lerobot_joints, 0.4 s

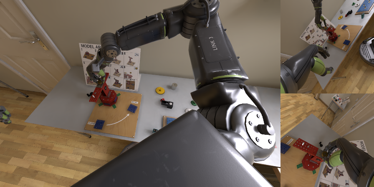R joints 112 30 -114 104 86 -39 31, 494 -20 1012, 0 1 -100, 67 74 1, 11, tips 17 34 123, 25 65 127, 5 56 123, -10 43 56, -22 42 51. L joints 84 84 -66 109 118 -78 -38, 388 328 1083, 0 0 -100, -42 91 0, 40, tips 15 -19 125, 23 -74 125, 6 -75 126, -10 -40 66, -21 -39 60. Torso joints 430. Base. Head -30 55. Camera 86 -34 1388, 49 -28 -82, -50 -87 0
{"right_j1.pos": 111.5, "right_j2.pos": 30.5, "right_j3.pos": -114.1, "right_j4.pos": 104.3, "right_j5.pos": 86.4, "right_j6.pos": -39.3, "right_j7.pos": 30.7, "right_grip.pos": 11, "right_thumb_x.pos": 17.0, "right_thumb_y.pos": 34.3, "right_thumb_z.pos": 123.3, "right_index_x.pos": 25.4, "right_index_y.pos": 64.5, "right_index_z.pos": 126.8, "right_middle_x.pos": 5.1, "right_middle_y.pos": 55.7, "right_middle_z.pos": 122.9, "right_ring_x.pos": -10.1, "right_ring_y.pos": 42.8, "right_ring_z.pos": 55.7, "right_little_x.pos": -22.4, "right_little_y.pos": 42.3, "right_little_z.pos": 50.9, "left_j1.pos": 84.3, "left_j2.pos": 83.5, "left_j3.pos": -66.4, "left_j4.pos": 108.8, "left_j5.pos": 118.1, "left_j6.pos": -77.8, "left_j7.pos": -38.2, "left_grip.pos": 42, "left_thumb_x.pos": 14.8, "left_thumb_y.pos": -19.1, "left_thumb_z.pos": 124.8, "left_index_x.pos": 23.4, "left_index_y.pos": -74.3, "left_index_z.pos": 125.4, "left_middle_x.pos": 6.0, "left_middle_y.pos": -74.6, "left_middle_z.pos": 125.5, "left_ring_x.pos": -9.8, "left_ring_y.pos": -40.2, "left_ring_z.pos": 66.2, "left_little_x.pos": -21.4, "left_little_y.pos": -38.9, "left_little_z.pos": 59.6, "t1.pos": 430.3, "forward.pos": 0.0, "left.pos": 0.0, "turn_left.pos": 0.0, "pan.pos": -29.8, "tilt.pos": 55.1}

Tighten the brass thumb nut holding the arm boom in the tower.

{"right_j1.pos": 112.6, "right_j2.pos": 29.5, "right_j3.pos": -115.0, "right_j4.pos": 105.8, "right_j5.pos": 81.0, "right_j6.pos": -40.9, "right_j7.pos": 41.4, "right_grip.pos": 0, "right_thumb_x.pos": 23.6, "right_thumb_y.pos": 71.3, "right_thumb_z.pos": 103.2, "right_index_x.pos": 18.4, "right_index_y.pos": 31.0, "right_index_z.pos": 111.0, "right_middle_x.pos": 5.0, "right_middle_y.pos": 43.8, "right_middle_z.pos": 116.8, "right_ring_x.pos": -10.2, "right_ring_y.pos": 43.0, "right_ring_z.pos": 55.4, "right_little_x.pos": -22.0, "right_little_y.pos": 42.3, "right_little_z.pos": 51.2, "left_j1.pos": 84.3, "left_j2.pos": 83.5, "left_j3.pos": -66.4, "left_j4.pos": 108.8, "left_j5.pos": 118.1, "left_j6.pos": -77.8, "left_j7.pos": -38.2, "left_grip.pos": 42, "left_thumb_x.pos": 15.1, "left_thumb_y.pos": -18.5, "left_thumb_z.pos": 124.9, "left_index_x.pos": 22.7, "left_index_y.pos": -75.0, "left_index_z.pos": 125.3, "left_middle_x.pos": 6.0, "left_middle_y.pos": -74.7, "left_middle_z.pos": 125.5, "left_ring_x.pos": -9.9, "left_ring_y.pos": -40.3, "left_ring_z.pos": 65.5, "left_little_x.pos": -20.8, "left_little_y.pos": -38.9, "left_little_z.pos": 59.8, "t1.pos": 430.3, "forward.pos": 0.0, "left.pos": 0.0, "turn_left.pos": 0.0, "pan.pos": -29.8, "tilt.pos": 55.1}
